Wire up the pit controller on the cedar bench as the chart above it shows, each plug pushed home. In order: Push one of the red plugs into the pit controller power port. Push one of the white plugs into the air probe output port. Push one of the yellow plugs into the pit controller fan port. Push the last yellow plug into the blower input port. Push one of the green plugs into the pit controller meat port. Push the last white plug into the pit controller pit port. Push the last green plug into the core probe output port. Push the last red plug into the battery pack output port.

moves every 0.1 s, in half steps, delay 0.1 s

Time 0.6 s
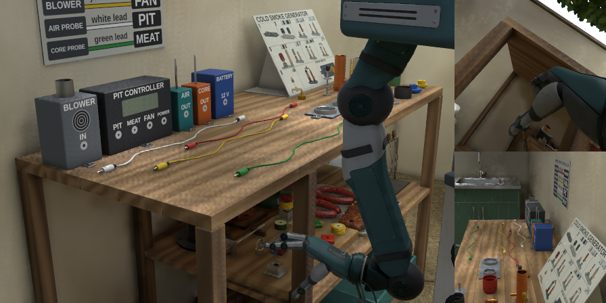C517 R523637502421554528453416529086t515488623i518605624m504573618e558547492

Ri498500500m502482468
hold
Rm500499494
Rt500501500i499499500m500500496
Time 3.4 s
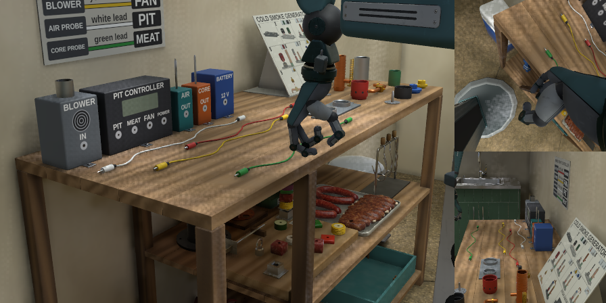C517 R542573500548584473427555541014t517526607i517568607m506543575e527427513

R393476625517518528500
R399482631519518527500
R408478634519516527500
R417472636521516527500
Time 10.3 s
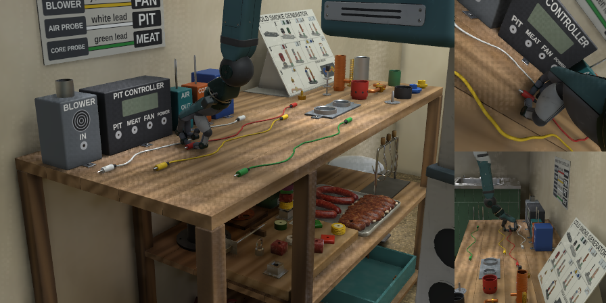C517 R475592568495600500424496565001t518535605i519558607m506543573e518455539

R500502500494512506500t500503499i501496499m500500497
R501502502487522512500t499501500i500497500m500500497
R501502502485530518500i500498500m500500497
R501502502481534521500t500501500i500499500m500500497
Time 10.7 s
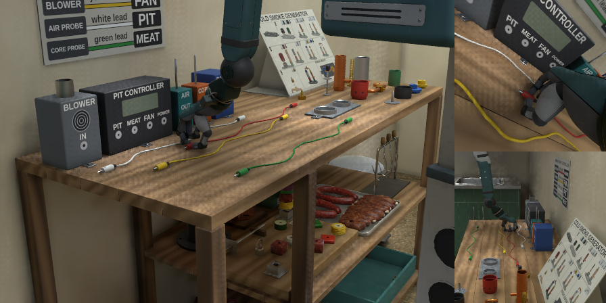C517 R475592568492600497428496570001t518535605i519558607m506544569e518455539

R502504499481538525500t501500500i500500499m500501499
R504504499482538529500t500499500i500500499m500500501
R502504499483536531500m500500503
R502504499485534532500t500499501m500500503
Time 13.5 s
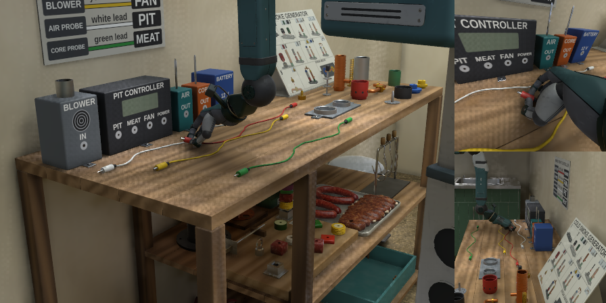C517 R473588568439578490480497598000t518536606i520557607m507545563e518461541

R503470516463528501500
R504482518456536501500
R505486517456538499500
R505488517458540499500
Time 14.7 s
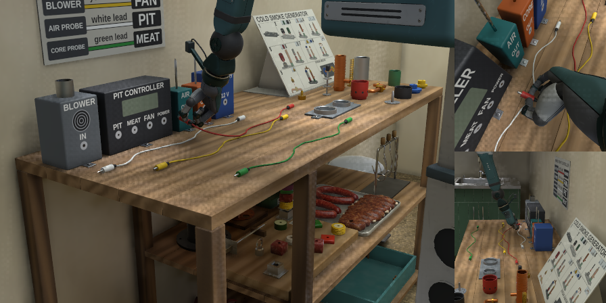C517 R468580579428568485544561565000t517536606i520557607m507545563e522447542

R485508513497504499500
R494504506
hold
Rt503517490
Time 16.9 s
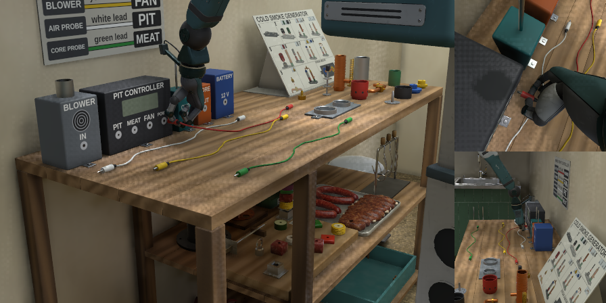C517 R462581585443577471555562556000t518536606i520557607m507545563e520456543

R494504502499496498500
R494504502
R497502503500498500500
R495500504
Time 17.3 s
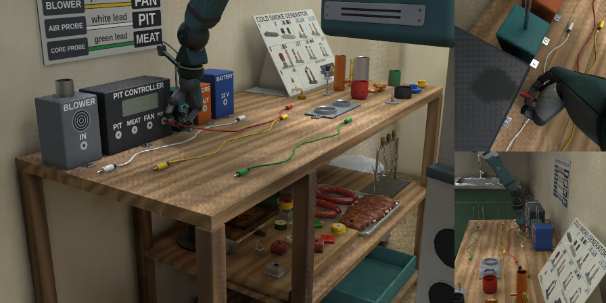C517 R461582585444577470555561557000t519536606i520557607m507545563e520457543

R495498504
R493498504
R494500506
hold
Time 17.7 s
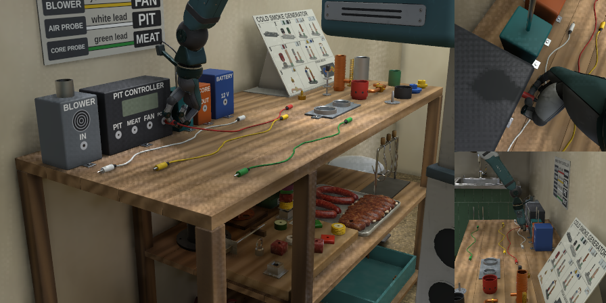C517 R460582585444577470554561558000t518536606i520557607m507545563e520458543

hold
R497500503
hold
hold
R497500505501504504500
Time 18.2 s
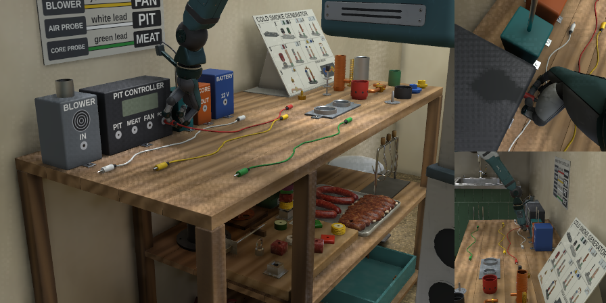C517 R460582586444577470554561558000t518536606i520557607m507545563e520459543

R496500506504506505500
R494498506504506507500
R492498507504506507500
R490498507504508507500
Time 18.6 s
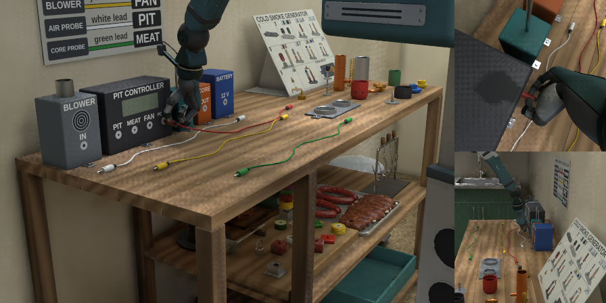C517 R459582586441576473554562557000t517536606i520557607m507545563e520458543

R487496506504508507500
R488494508504506507500
R488494510504506507500
R491496511505508509500
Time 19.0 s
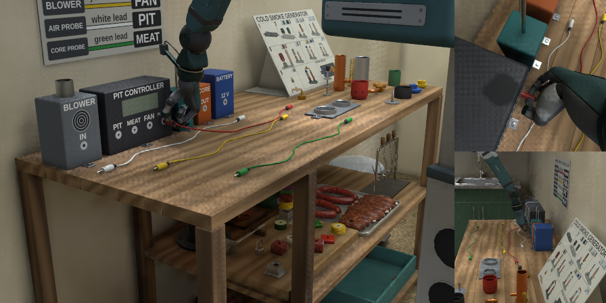C517 R458582587436574478554563556000t517536606i520557607m507545563e520457542

R493498511505508509500
R490500509
R488502508
R486498509
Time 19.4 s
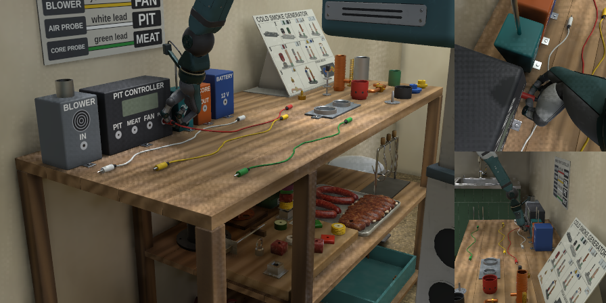C517 R458582587432571483553564556000t516536606i520557607m507545563e520457542

R486496509t507517490
hold
R486496509t504517490
hold
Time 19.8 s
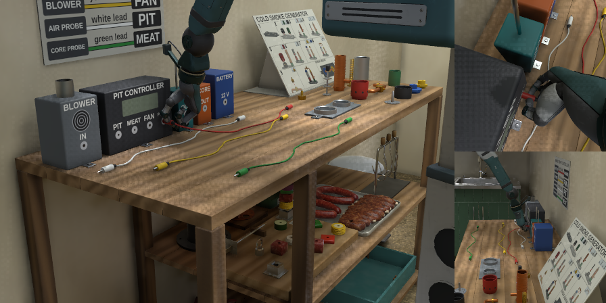C517 R458582587432571483553564555000t516536606i520557607m507545563e520457542

hold
R493498504t503509496i501491496
R499502503t501500500i500499500
R502502499t501497501i500502500
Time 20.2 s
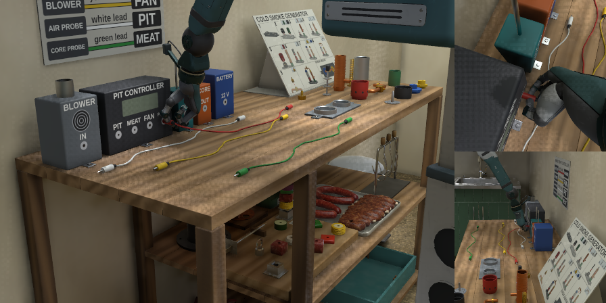C517 R458582587432571483553564555000t515536606i519557607m507545563e520457542

R504502499t501496502i500504500
R508496499t500491501i499510500m500499503
R519486500500502500500t501491500i498510500m500500506
R533468498500504500500t501494500i498506500m500499507
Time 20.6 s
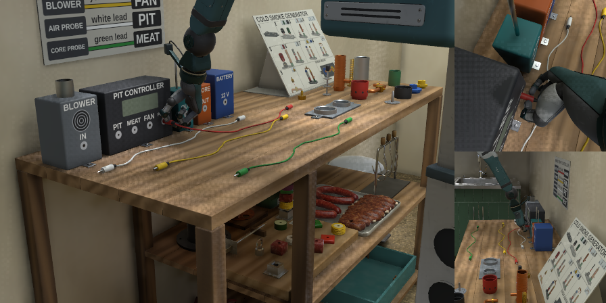C517 R459581587432571483553564556010t516529607i519564608m507544565e520456542

R546454492500504500500t501499499m500500506
R546446475504496501500m500500505
R536446455509482503500
R510460440518466505500t500501500m500500502
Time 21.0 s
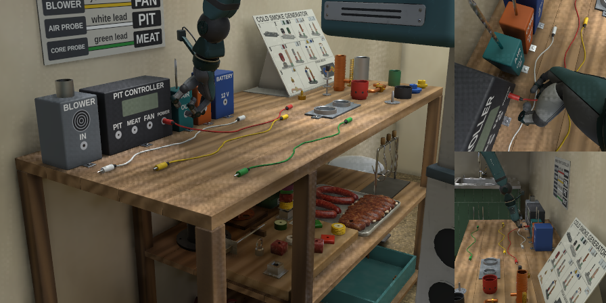C517 R467572584431571484552563557015t517526606i517568607m507544572e523444542

R484478431523454507500
R469492428527450506500m500500501
R463496430530448507500
R461502431530450507500
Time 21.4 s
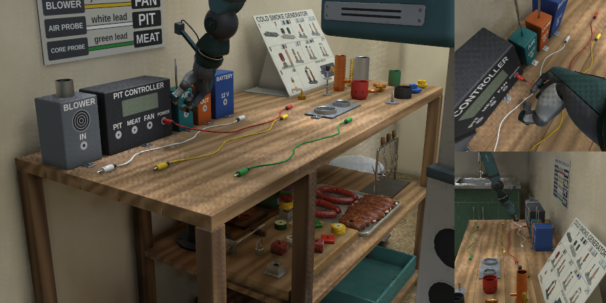C517 R465568570435572475527553580014t517526606i517568607m506544574e522436536

R459508429530450507500
R455516430532450507500
R453520431534452508500
R453526431534452508500
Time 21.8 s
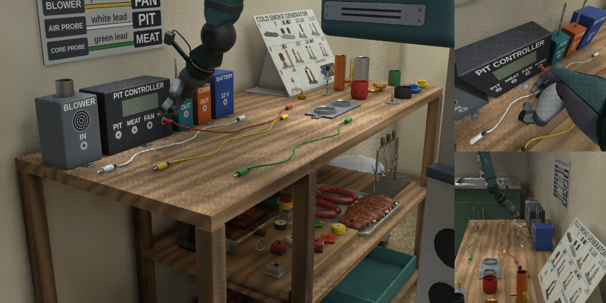C517 R456570556442575469493533594014t517526606i517568607m506544574e517438530

R452526434534454508500
R455528439532460507500
R462528447528466508500
R469524455523472507500
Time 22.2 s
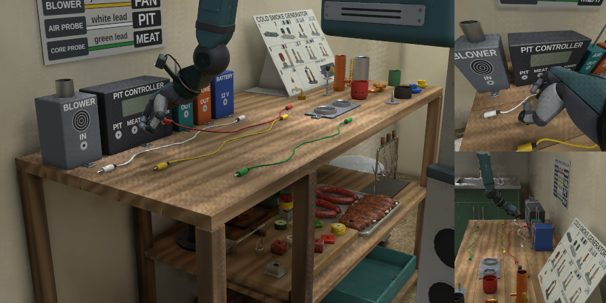C517 R448575545448580470465512593014t517526606i517568607m506544574e510447524

R474516464518478505500
R481510474514486504500
R490506482508490504500
R497504490
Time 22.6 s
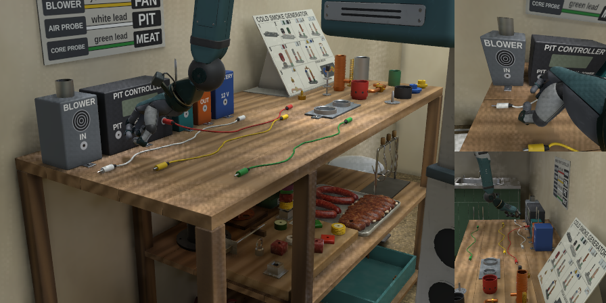C517 R443579537449582473449497586014t517526606i517568607m506544574e506453520

hold
R500500500500500500500
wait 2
R494504496501498497500
R486508490503494497500
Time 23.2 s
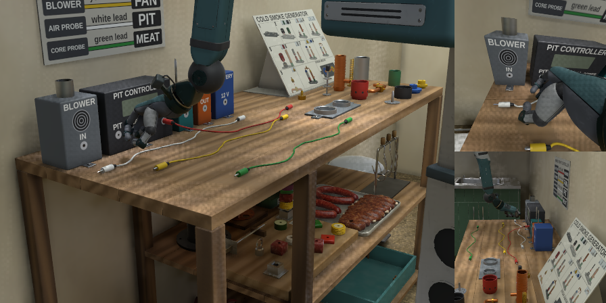C517 R442579537450582473448496585014t517526606i517568607m506544574e506454519

R472516479504488494500
R461522470507484489500
R456528468507482489500
R461534469507484489500
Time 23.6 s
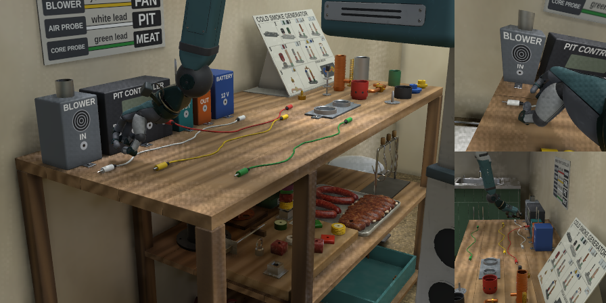C517 R436583532457586472440496580014t517526606i517568607m506544574e504457517

R474536479504488494500
R486534488503494497500
R496528495
R499518498
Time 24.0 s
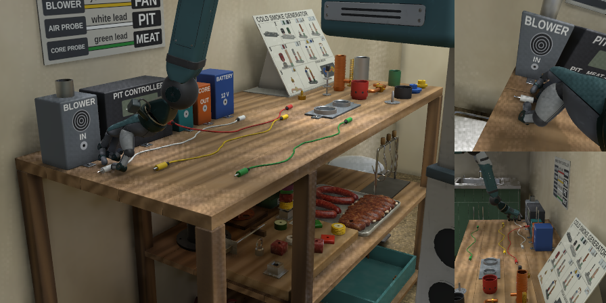C517 R431591528462588472434496575014t517526606i517568607m506544574e502464514

hold
hold
hold
Rt500499501
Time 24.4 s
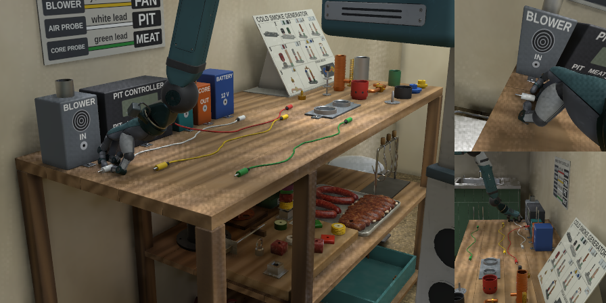C517 R432592528462588472434496575013t518527605i517568607m506544574e502466513

Rt500504501i500495500
R499504503
Ri501495500
Ri501495500
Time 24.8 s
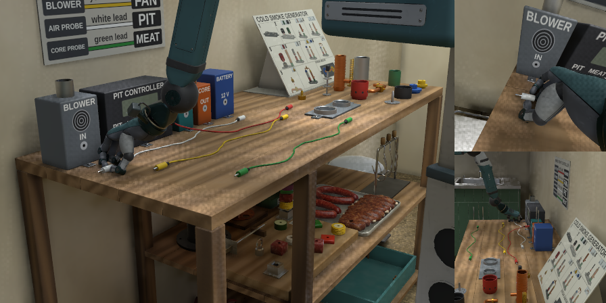C517 R432592528463588472434496575009t518530606i518564608m507544574e502466513

Ri500495500
Rt499498500i500495500
Rt499497500i501495500
Ri501495500
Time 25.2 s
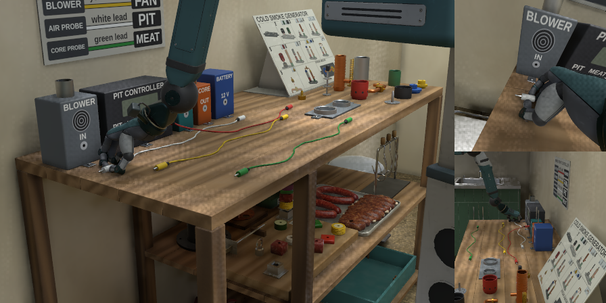C517 R431592528462588472434496575005t518530606i518558608m507544574e502466513

Rt499499501i500499500
Rt500506499i501495497m500500499
Rt500513496i502490493m500500497
Rt501518492i503485489
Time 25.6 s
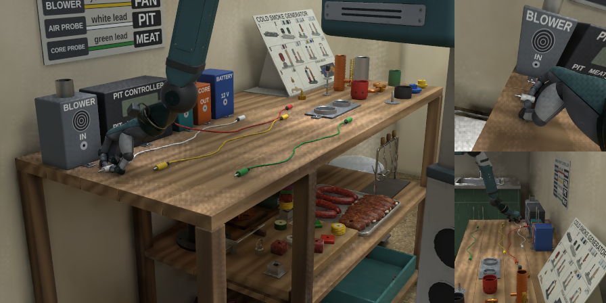C517 R432592528463588472434496575003t519531605i519555607m507544574e502466513

Ri502486491m500500497
Rt500517491i502484491m500500497
Rm500500497
Rm500500497
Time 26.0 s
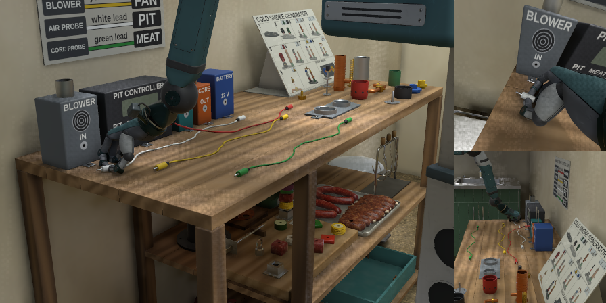C517 R432592528462588472434496575001t519534606i519555607m507544569e502466513

Rt501516490m500500497
hold
R502496499m500500497
R504484499
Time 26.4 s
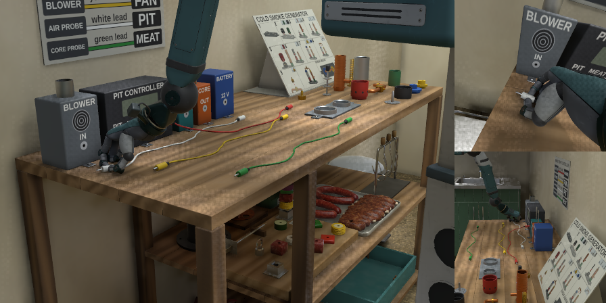C517 R432592528462588472434496575000t519534606i519555607m507544566e502466513

R509466503500502500500m500500497
R520450508497506499500t500512493i502487493m500501498
R538448528490514495500t499507495i501491495m500501498
R558458549483526493500m500501499
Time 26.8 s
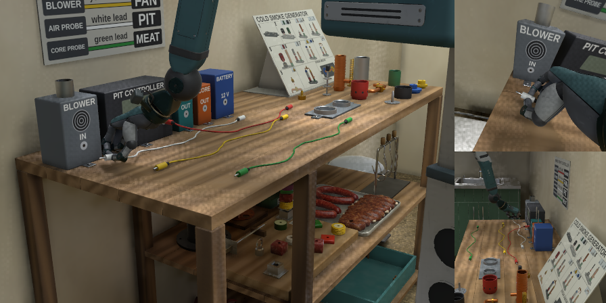C517 R434584529462588471436498577001t519534606i519555608m507544563e503459514

R571466565479534492500t500510494i503489494
R578468574478538490500t500511493i503487493
R579472578478540490500t500513492i503485491
R578480580476542491500t501515490i504484489
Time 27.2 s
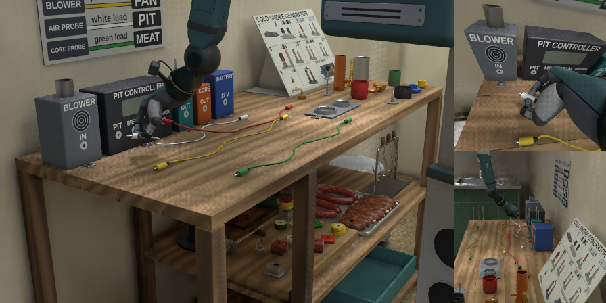C517 R449577542460586468457513589001t519534606i519555608m507545562e509447521

R577486583476544491500t501516489i504483489
R576490587476544491500
R574494588477546493500
R572502588477546493500
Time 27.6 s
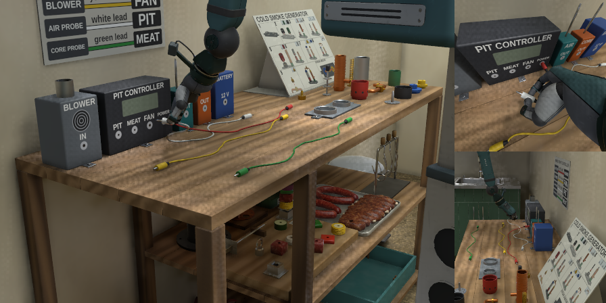C517 R462574556455583467484529594001t519534606i519555608m507545562e517440531

R571504591479546492500
R570506593479546494500
R568508594479548494500
R565512593479548494500
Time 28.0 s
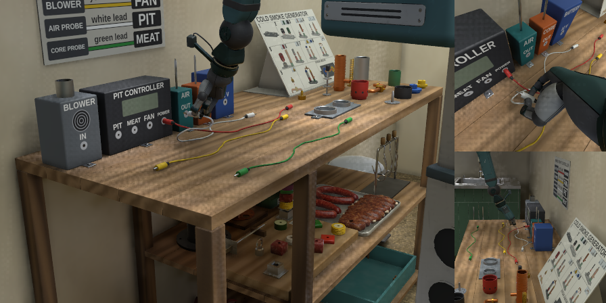C517 R478575576447580471520545587001t519534606i519555608m507545562e525439541

R543516589482542495500
R516520583484534495500
R492522568486524496500
R477522547491516497500
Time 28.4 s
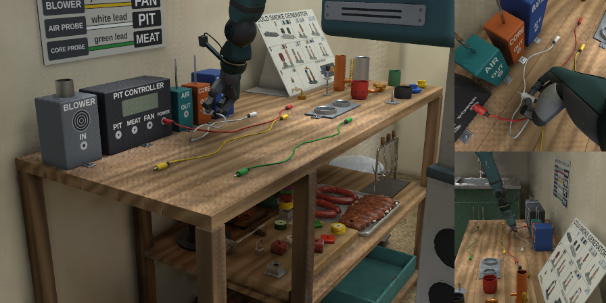C517 R484578594442578476544555571001t519534606i519555608m507545562e531444549

R476520529493508498500
R480514517
R488506510500502500500
Rt500514491i503485491
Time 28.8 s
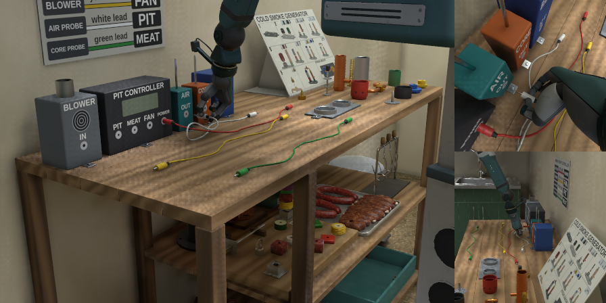C517 R480582599442578476549557566001t519534606i519555608m507545562e530453551

R501500502t499510493i502489494
Rt499506495i502492496
hold
hold
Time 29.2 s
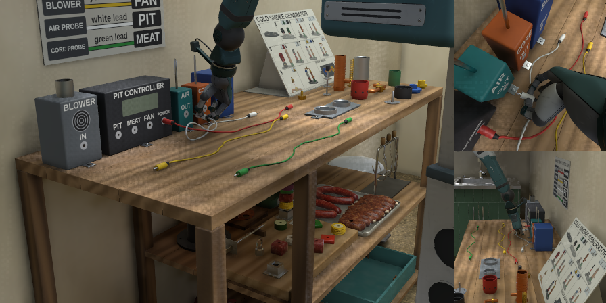C517 R479582599442578476549557566001t518534606i521556608m507545562e530453551

hold
R494500502497502499500
R491502505495506497500
R488502508492508496500
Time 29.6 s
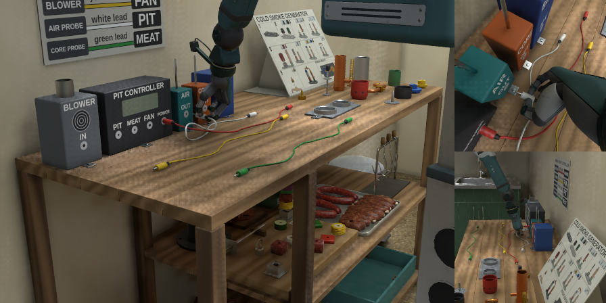C517 R478582600442578476550558565001t518534606i520556608m507545562e530453551

R486500509492508496500
R486498509493508498500
R489500506495506497500
R492502502497504499500
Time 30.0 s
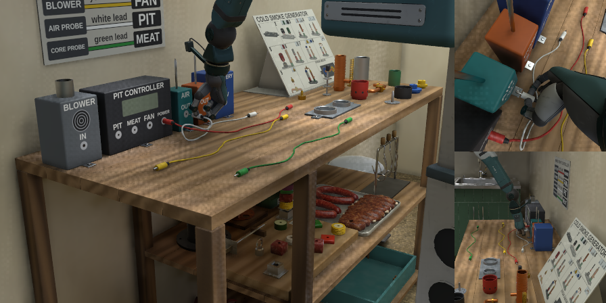C517 R476582601442578476555560559001t518534606i520556608m507545562e529457551

R494500502497502499500
R498500501
hold
hold
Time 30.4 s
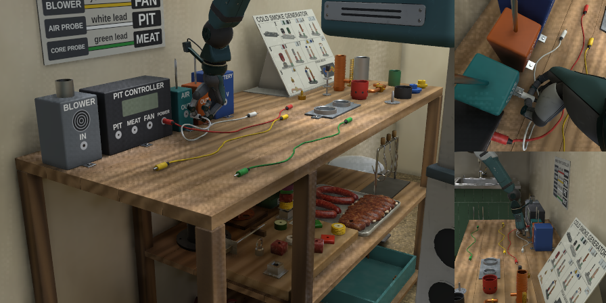C517 R475582602442578475556560557001t518534606i520556608m507545562e529458551

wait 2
R499498503
hold
R497498503
R496500501
R494500502
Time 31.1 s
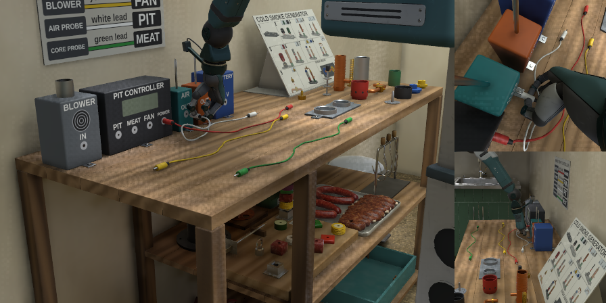C517 R474582602442578475556560557001t518534606i520556608m507545562e529458551

R495502504
R493500504
R495500504
R497498503
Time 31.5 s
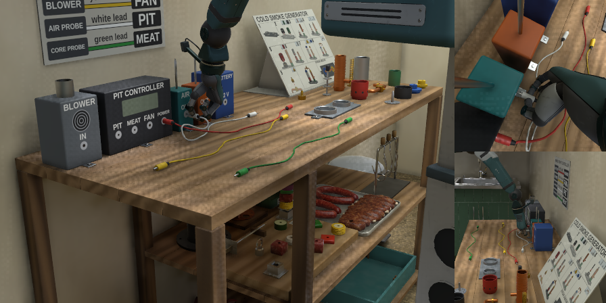C517 R473582603442578475556560557001t518534606i520556608m507545562e528460551

Rt501508495i500490495
Rt502510493i501488493
Rt502512492i502486492
Rt502514491i503485491
